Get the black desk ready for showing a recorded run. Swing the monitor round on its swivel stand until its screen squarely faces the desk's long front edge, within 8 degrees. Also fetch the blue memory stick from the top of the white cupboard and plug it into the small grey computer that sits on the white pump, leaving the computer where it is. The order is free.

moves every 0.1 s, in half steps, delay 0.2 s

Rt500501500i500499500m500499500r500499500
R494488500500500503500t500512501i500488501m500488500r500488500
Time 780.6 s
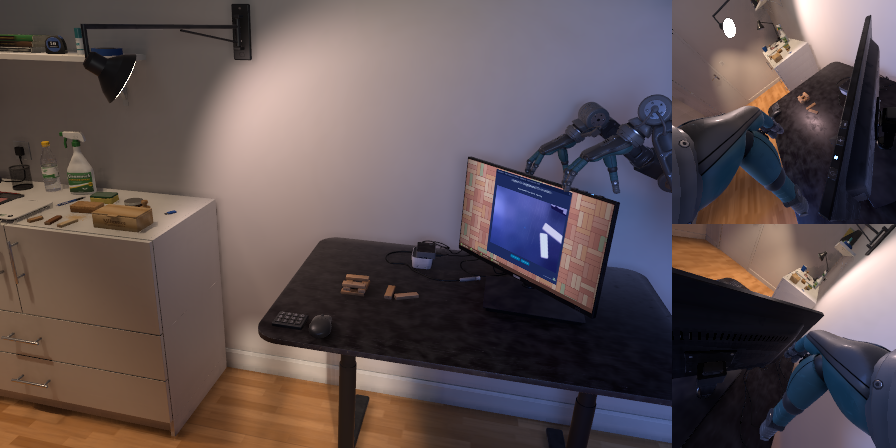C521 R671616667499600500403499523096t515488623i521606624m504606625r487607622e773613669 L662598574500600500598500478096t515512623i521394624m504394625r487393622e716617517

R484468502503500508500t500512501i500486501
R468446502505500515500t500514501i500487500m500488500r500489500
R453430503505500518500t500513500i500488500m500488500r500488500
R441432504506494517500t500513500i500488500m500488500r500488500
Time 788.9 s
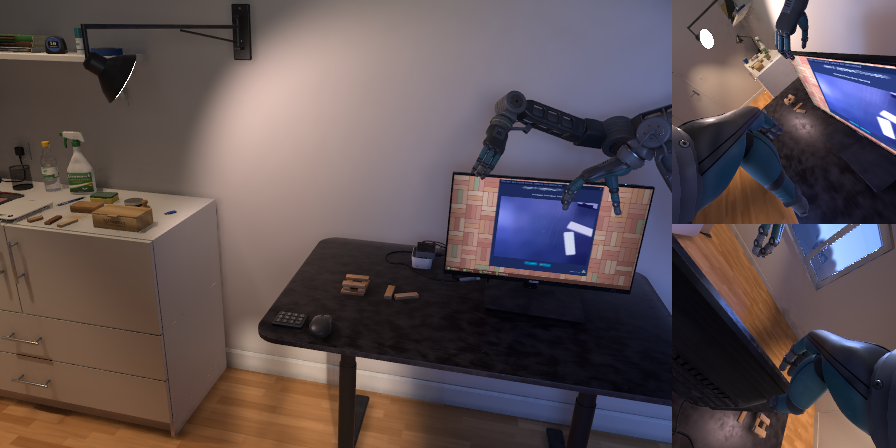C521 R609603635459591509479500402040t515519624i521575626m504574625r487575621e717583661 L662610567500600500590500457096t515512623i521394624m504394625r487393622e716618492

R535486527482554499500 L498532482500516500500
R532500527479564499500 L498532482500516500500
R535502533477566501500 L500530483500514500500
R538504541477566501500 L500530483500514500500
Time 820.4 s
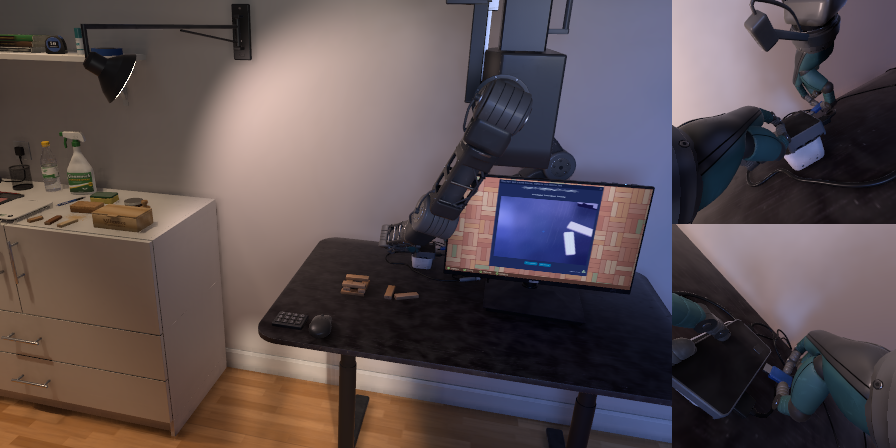C521 R602694695515599501508498600006t518532606i519560608m507546563r490543555e675605666 L571695681529590531472539412000t533422595i528390621m505460564r490462559e564618570

L498520493
L498518493
Li495520505
L497520492
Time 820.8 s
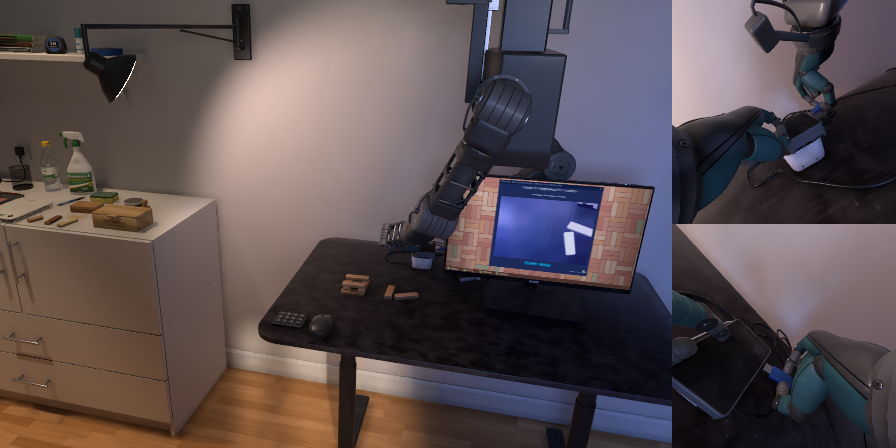C521 R602694695515599501508498600006t518532606i519560608m507546563r490543555e675605666 L571694681529591531472538412000t533422595i528391622m505460564r490462559e564618569

Li496519505
Li496518505
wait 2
L498520493i496518504
R497502497 L498518493i496517504
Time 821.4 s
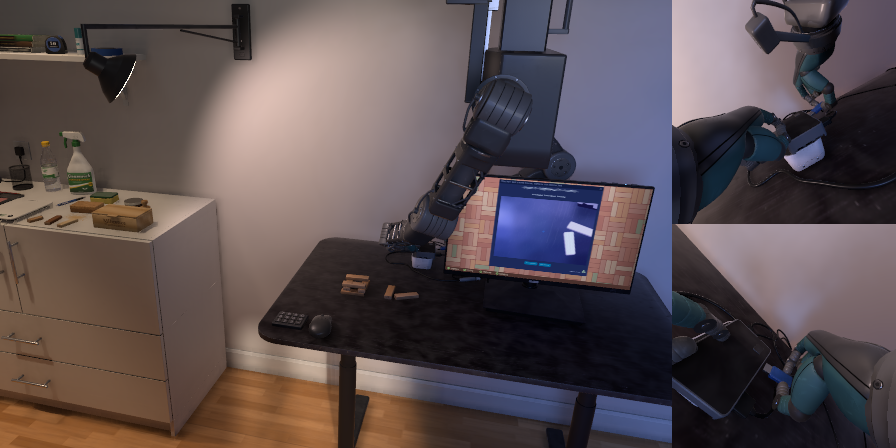C521 R602694695515599501508498600006t518532606i519560608m507546563r490543555e675605666 L571694681528591530472538412000t533422595i528391622m505460564r490462559e563618569

R496502496497500500500
R496502493 L497518492
R497502494
Li496515503
hold
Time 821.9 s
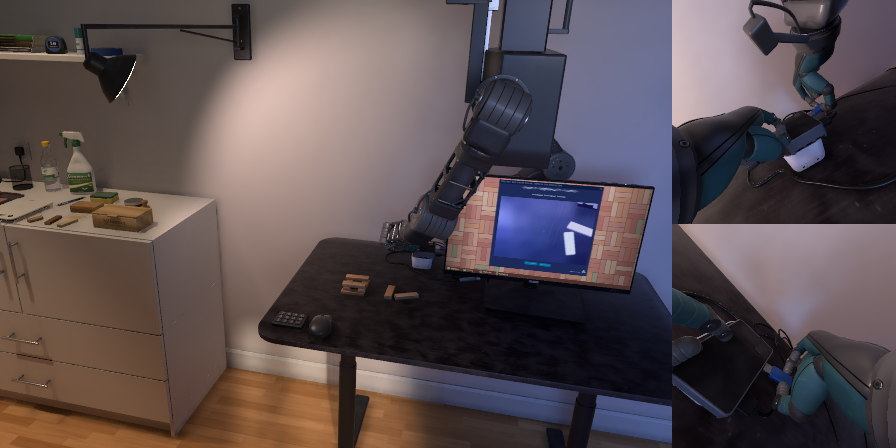C521 R601694694515599500508499600006t518532606i519560608m507546563r490543555e674606665 L571694681528591530472538412000t533422595i528392622m505460564r490462559e563618569

L498516493
Li496514504
hold
hold
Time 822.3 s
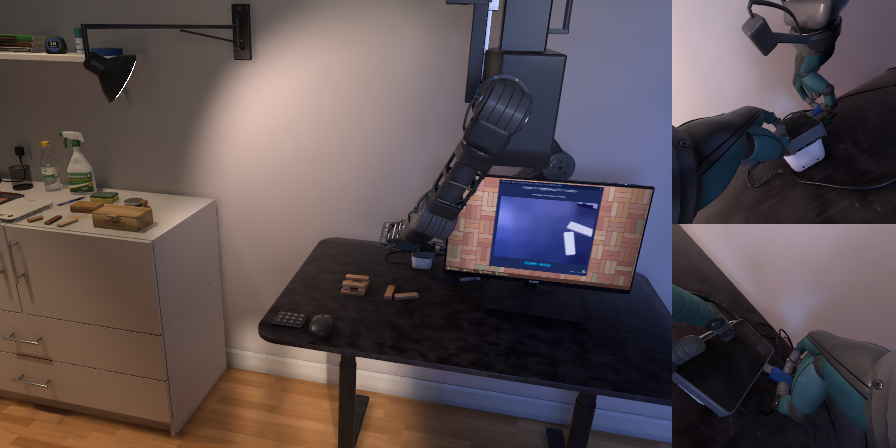C521 R601694694515599500508499600006t518532606i519560608m507546563r490543555e674606665 L571694681528591530472537411000t533422595i528392622m505460564r490462559e563618569

Li497513503
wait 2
R499500499 Li497512503
hold
R496500499
Re498502511
R496500499 Li498512504
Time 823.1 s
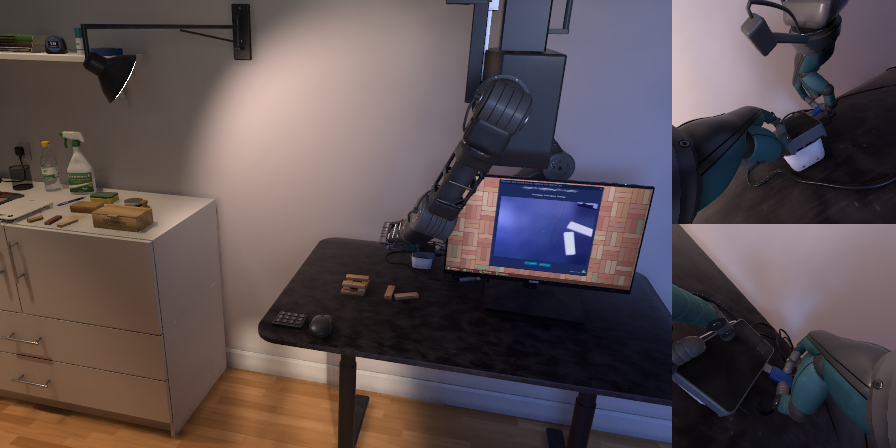C521 R601694694515599500508499600006t518532606i519560608m507546563r490543555e674606665 L571694681528591529472537411000t533422595i528391621m505460564r490462559e563618569

Re498500514
R497500497
R497500500 L498516493i497512504
hold
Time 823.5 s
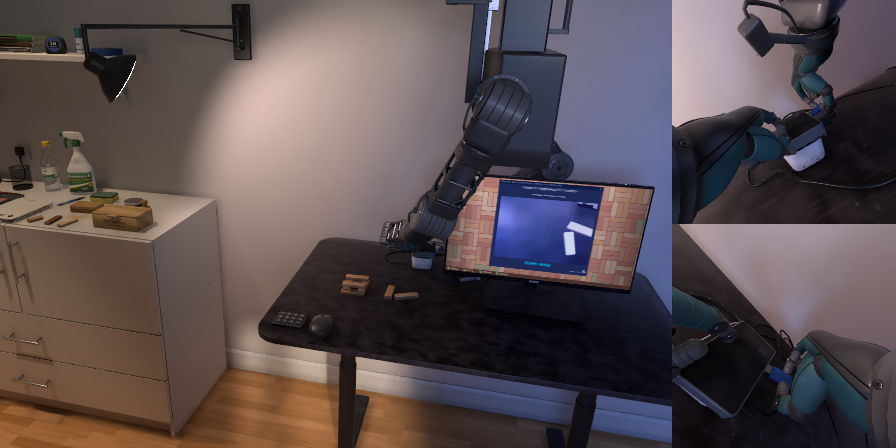C521 R600694694515599500508499600006t518532606i519560608m507546563r490543555e673606668 L571694681528592529472537411000t533422595i529390622m505460564r490462559e563618569

R500500500 Li497512503
Li497512503
hold
hold
hold
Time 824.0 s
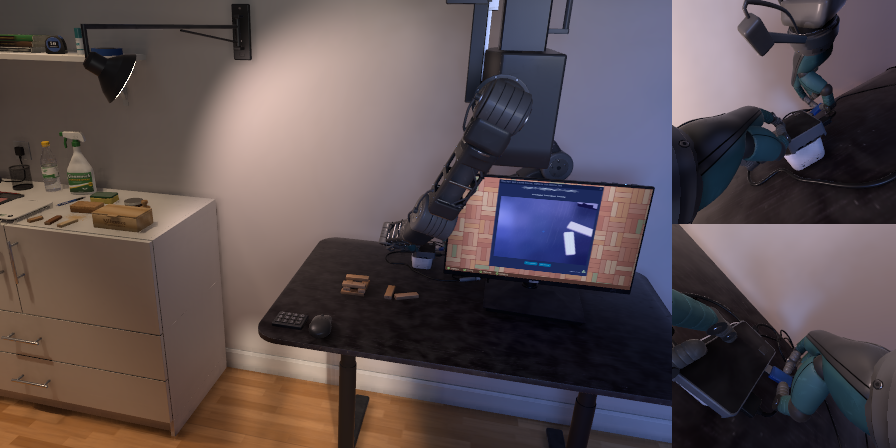C521 R600694694515599500508499600006t518532606i519560608m507546563r490543555e673606668 L571694681528591529472537411000t533422595i529390621m505460564r490462559e563618569

hold
R499498499
R499496499
R500496500
R499496501 Li497512504
R500496503
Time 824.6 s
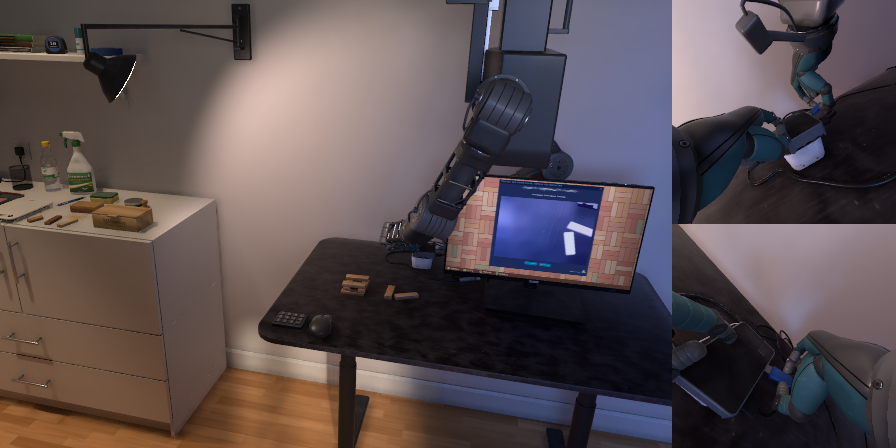C521 R600694694515599500508499600006t518532606i519560608m507546563r490543555e674606668 L571694681528591529472537411000t533422595i529390621m505460564r490462559e563618569

R499498504 L500516494
R500500506t501504498
R500500506
hold
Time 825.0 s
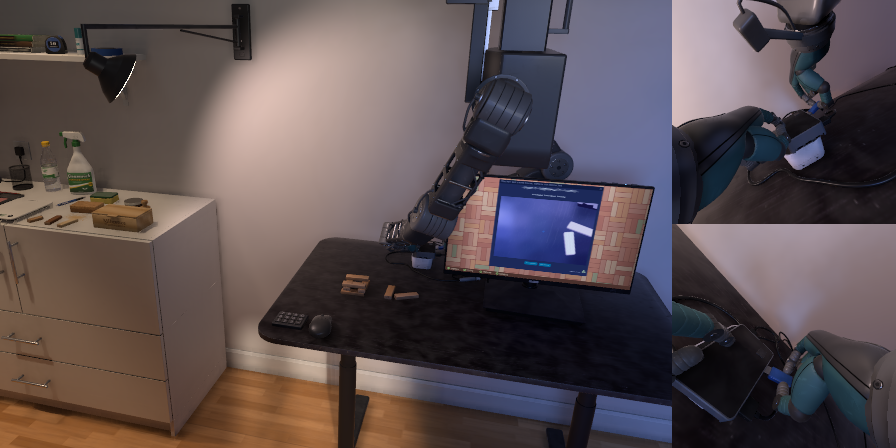C521 R600693695515599500508499600006t518532607i519560607m507546563r490543555e674606668 L571694681528591529472537411000t533422595i529390621m505460564r490462559e563618569

R499500501
R497504500500504506500
R497506497500508511500 Li496513504
R497506494502510513500
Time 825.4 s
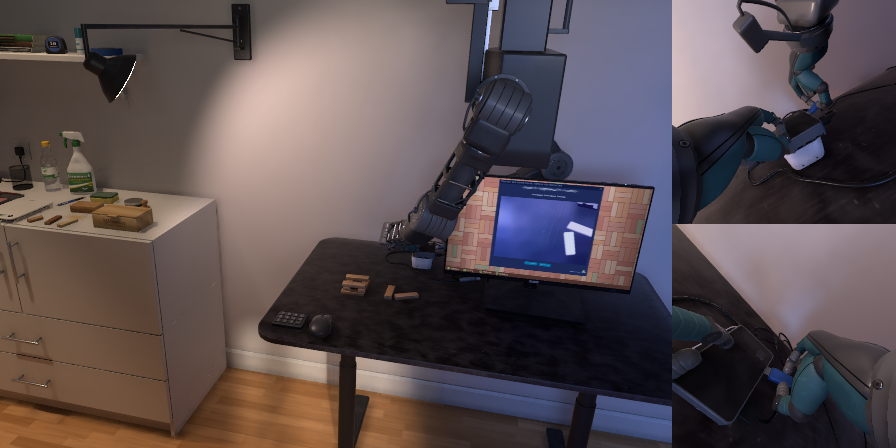C521 R599693695513599500509499600006t518532607i519560607m507546563r490543555e674606668 L571694681528591529472537411000t533422595i529389621m505460564r490462559e563618569

R496508493502510513500 Li497514504
R494508492502510513500e503498497
R494506492501508514500e503496508
R496504496
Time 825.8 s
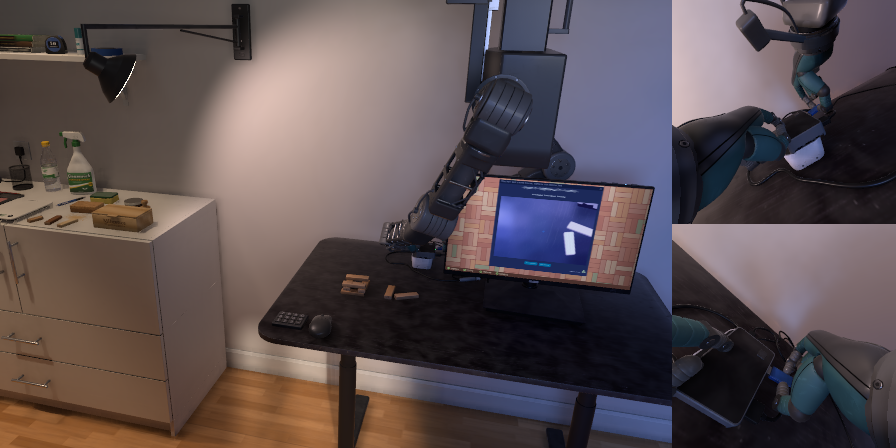C521 R598695694504600500516499599006t518532606i519560607m507546563r490543555e674606666 L571694681528591529472537411000t533422595i528390621m505460564r490462559e563618569

R497502497500502503500
hold
hold
Rt500502499i500496498
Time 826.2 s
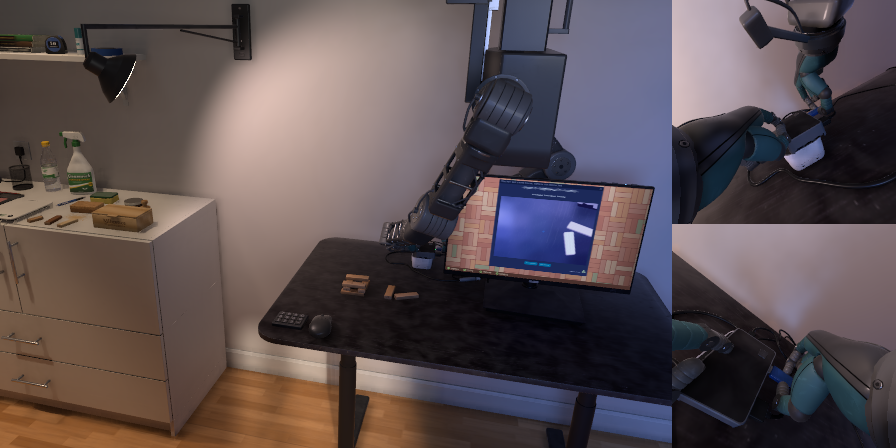C521 R598695694500600500518499598006t518532606i519560607m507546563r490543555e675605667 L571694681528591530472537411000t533422595i529390621m505460564r490462559e563618569

Rt500501500i500499500
Rt500498500i500502500
Rt500496501i500503500
hold
R501502499500500500500t500499500
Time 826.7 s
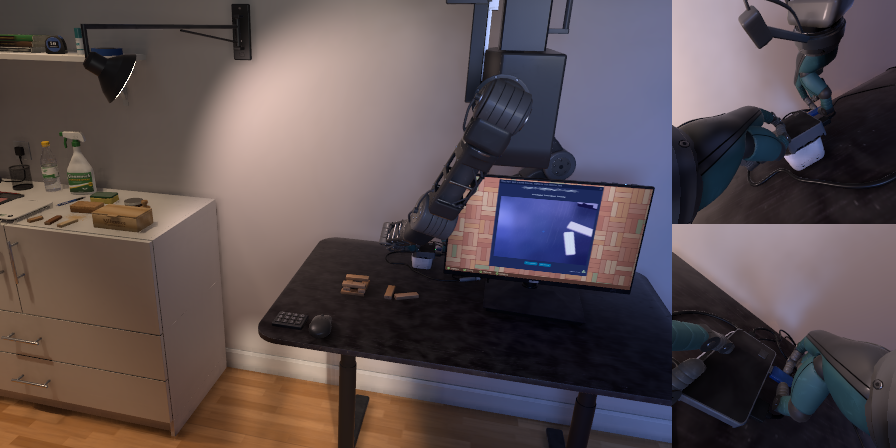C521 R598695694500600500518500598009t518530607i518563607m507546563r490543555e675605667 L571694681528591530472537411000t533422595i529390621m505460564r490462559e563618569

R501502499i500501500m500499505r500498504
Rm500499506r500499505
R507498498496496502500m500500506r500500506
R521496495490488502500i499501500m500500506r500499506
